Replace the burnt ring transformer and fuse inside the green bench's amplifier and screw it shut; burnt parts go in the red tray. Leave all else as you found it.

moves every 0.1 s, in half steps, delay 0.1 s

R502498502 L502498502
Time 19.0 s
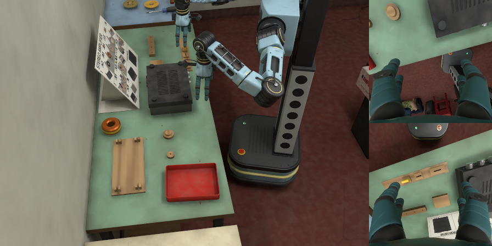C547 R496762643500600500482500402112t519434631i519566631m481566631r481434631e543737696 L518757542500600501519499598112t519566631i519434631m481434631r481566631e577735506

R502494502 L502492502
R502480502e500480498 L502480502e498480500
R502462502e500462498 L502460502e500462500
R502442502e500444498 L502442502e498444500
R504432501e500436498 L504432501e498436500
R504430501e499434496 L502430502e498434498
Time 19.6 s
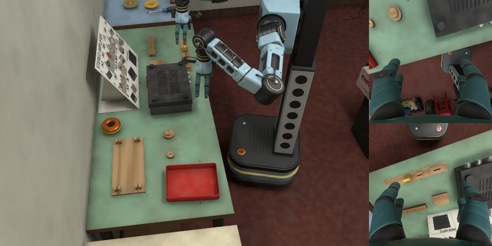C547 R496759643500600500482500402112t519434631i519566631m481566631r481434631e543732695 L518754542500600501519499598112t519566631i519434631m481434631r481566631e576730506

R502436502e500438498 L502436502e500436500
R502452502e500446500 L502452502e502444500
R502472502 L502470502
hold
hold
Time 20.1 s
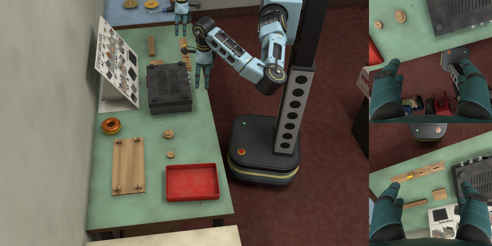C547 R496746643500600500482500402112t519434631i519566631m481566631r481434631e543721695 L518741542500600501519499598112t519566631i519434631m481434631r481566631e577719506

hold
L502498502
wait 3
L503500504500504500500
L500502510500516500500
L496504519502532502500e490500502
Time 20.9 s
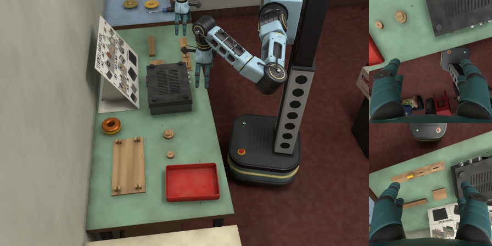C547 R496746643500600500482500402112t519434631i519566631m481566631r481434631e543720696 L518741542500600501519499598112t519566631i519434631m481434631r481566631e577718506

L491506528504552501500e479506506
L489508537504572501500e473508508
L487508546507590503500e469504508
L486510552507606503500e465500509
L484510554505618505500e463498510
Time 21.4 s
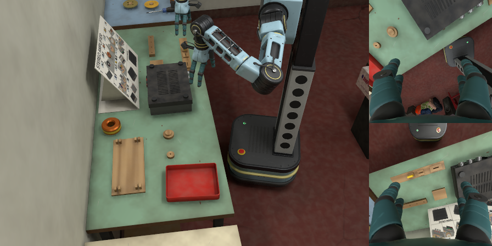C547 R496746643500600500482500402112t519434631i519566631m481566631r481434631e543720696 L516742546500600503547497588112t519566631i519434631m481434631r481566631e573719507

L485510556503628505500e461494510
L484508554503636505500e461490510
L486506552501638506500e463488510
L487506546501638506500e464484511
L490506541499634506500e473480506
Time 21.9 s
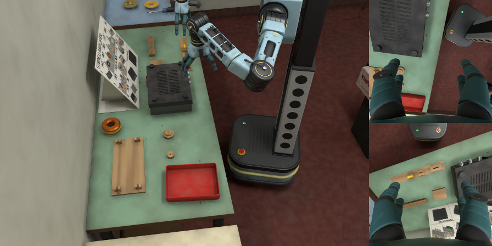C547 R496746643500600500482500402112t519434631i519566631m481566631r481434631e543720696 L512745557502600505599498514112t519566631i519434631m481434631r481566631e565717509

L492506532499626504500e476474505
L495506526497614505500e479476506
L497506517496602503500e486478503
L498506513496588503500e490482502
L500504508498572502500e494484501
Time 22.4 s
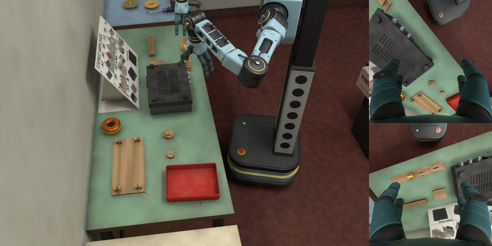C547 R496746643500600500482500402112t519434631i519566631m481566631r481434631e543720696 L510746563502600502576500435112t519566631i519434631m481434631r481566631e560713510

L499502506498552500500e496488499
L501500504498534500500
hold
hold
hold
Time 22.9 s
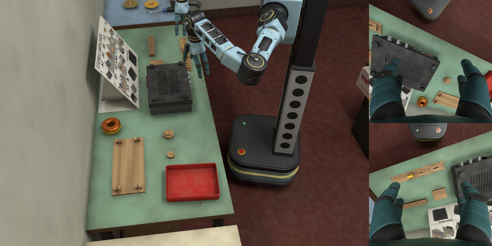C547 R496746643500600500482500402112t519434631i519566631m481566631r481434631e543720696 L509747564501600499548499413112t519566631i519434631m481434631r481566631e560710510

hold
hold
hold
hold
L505498503
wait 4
B502502502
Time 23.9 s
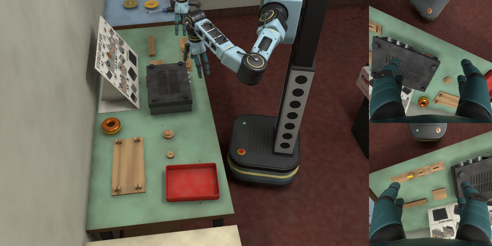C547 R496746643500600500482500402112t519434631i519566631m481566631r481434631e543720696 L509747564501600499548499412112t519566631i519434631m481434631r481566631e560710510

B509509509
B518520519
B526530529
B533538537
B539544543
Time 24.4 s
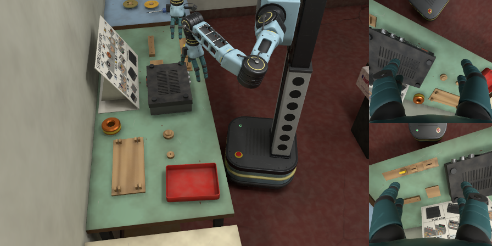C547 R488746632500600499487499401112t519434631i519566631m481566631r481434631e532720686 L506746554501600499552499415112t519566631i519434631m481434631r481566631e557710502

B542548547
B542548547
B539546545
B535541540
B530534534
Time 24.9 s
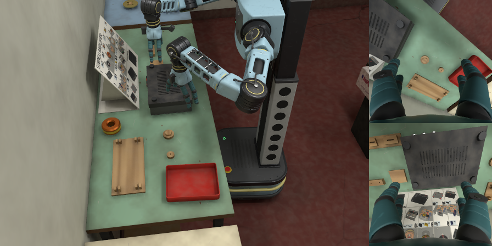C547 R464746589500600500503500400112t519434631i519566631m481566631r481434631e499720651 L494747515501600500565499424112t519566631i519434631m481434631r481566631e555710473

B523525525
B514515515
hold
R506496509
hold
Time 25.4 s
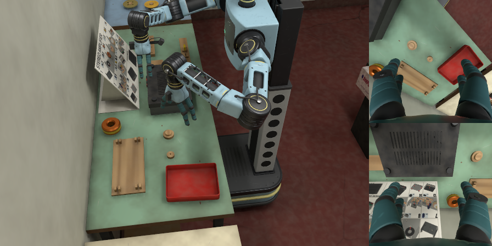C547 R456746567500600501511500401112t519434631i519566631m481566631r481434631e485720632 L491747496501600500571499430112t519566631i519434631m481434631r481566631e555710459

hold
hold
hold
hold
hold
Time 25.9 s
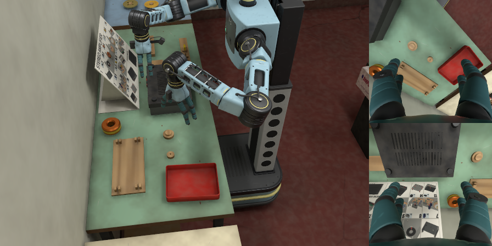C547 R456746568500600500511500401112t519434631i519566631m481566631r481434631e486720632 L491747496501600500571499430112t519566631i519434631m481434631r481566631e555710459

R519510535500544500500t500503500i500497500m500497500r500503500e494500542 L501506533500546500500t500497500i500504500m500504500r500496500
R535526562500586500500t500512500i500488500m500488500r500512500e489494588 L498518560500592500500t500488500i500512500m500512500r500488500
R550536584500622500500e491482624 L497528584500630500500t500488500i500512500m500512500r500488500
R558540594500634500500t500511500i500489500m500489500r500511500e497466635 L498530600500646500500t500489500i500511500m500511500r500489500
R566542595500640498500t500511499i500490499m500490499r500510499e506462629 L503530606500650500500t500489500i500511500m500511500r500489500
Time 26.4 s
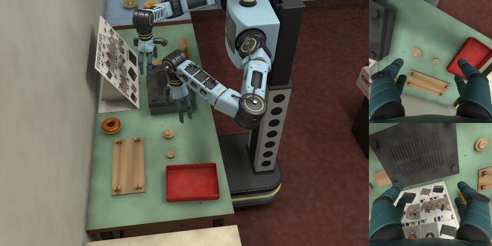C547 R460749574499600500477500403097t519444631i519557632m481557632r481443632e484719642 L491749503501600499541499409097t519556631i519443631m481443631r481557631e550714460

R572542594499642496500t500511500i500489500m500489500r500511500e516480617 L509532604500652500500t500489500i500511500m500511500r500489500
R575542589499642496500t500511500i500489500m500489500r500511500e523502605 L514532601502652500500t500489500i500511500m500511500r500489500e437532529
R576540584499642496500t500512500i500488500m500488500r500512500 L518532598502652500500t500489500i500511500m500511500r500489500e439526531
R578538582499642496500t500512500i500489500m500489500r500511500 L521532594502650500500t500489500i500511500m500511500r500489500e443522532
R579534578500644498500t500512500i500489500m500489500r500511500 L525530591500650502500t500489500i500511500m500511500r500489500e446520534
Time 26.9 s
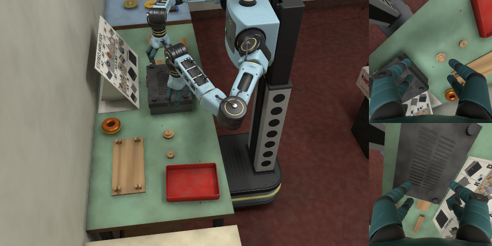C547 R472757591499600500407499463066t519460631i519542631m481542631r481458631e487717666 L491756523501600499442499419066t519540631i519458631m481458631r481542631e537721466

R578536574500644498500t500512500i500488500m500488500r500512500 L530530586500650502500t500488500i500512500m500512500r500488500e449508531
R576536570500644498500t500505500i500488500m500488500r500512500 L533530581500652500500t500493500i500512500m500512500r500488500e450506533
R572538565500642498500t500505500i500495500m500495500r500505500 L534530577502652500500t500494500i500505500m500505500r500495500
R569540559500638498500t500503500i500494500m500494500r500506500 L533530573502652500500t500496500i500506500m500506500r500494500
R561542547500620498500t500508498i500490497m500490497r500510497 L530532569502652500500t500492498i500510497m500510497r500490497
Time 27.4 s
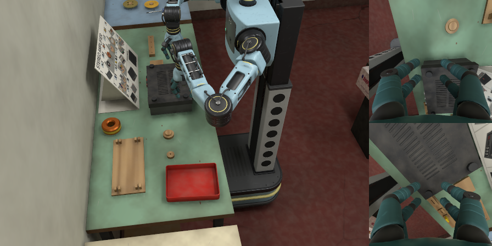C547 R486764605499600500417500556037t519473631i519527631m481527631r481473631e496722681 L496762541499600499400499509037t519526631i519473632m481473632r481527632e527723473

R550540535502598498500t500501499i500498499m500498499r500502499 L525532564502648500500t500498499i500502499m500502499r500498499e456500535
R531528522502564498500t500499500i500499500m500499500r500501500 L521534555502634500500t500501500i500501500m500501500r500499500e462494532
R517514511502534500500t500498501 L515534542500614500500t500503501e470496524
Rt500499501i500501501m500501501r500499501 L510526527500576500500e483502516
L507514513502542502500e493500507
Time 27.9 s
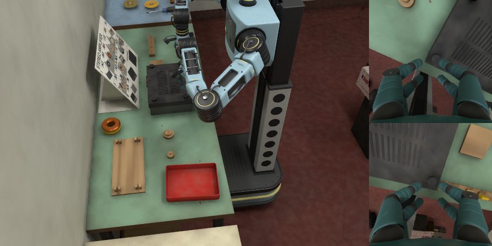C547 R494771613500600500466500594031t519476631i519523631m481523631r481477631e502725689 L502769554499600500451500587030t519523631i519477631m481477631r481523631e518725479

hold
hold
hold
L502500500500500500500
R502502500 L502502500
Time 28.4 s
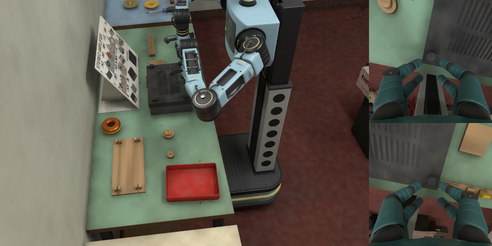C547 R494771613500600500467500595031t519476631i519524631m481524631r481476631e502726689 L502771555499600501467499595031t519524631i519477631m481477631r481523631e518725480

R502512500500504500500 L500512500
R504524499500508500500 L500524502500498500500
R504530501500510500500 L501532504
R505532503500510500500 L503534504500498500500
R503528504500508500500 L505528503500498500500
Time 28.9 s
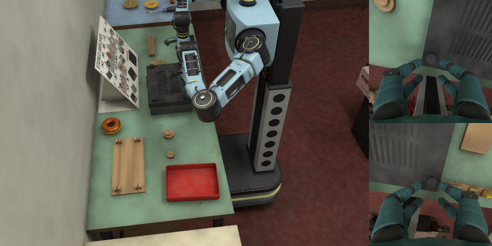C547 R495775613500600500471500596031t519476631i519524631m481524631r481476631e503727689 L502775556499600501467499594031t519524631i519477631m481477631r481523631e518726480

R503522504500508500500 L504522501
L502514502
R502506500
R502502500
L502500500
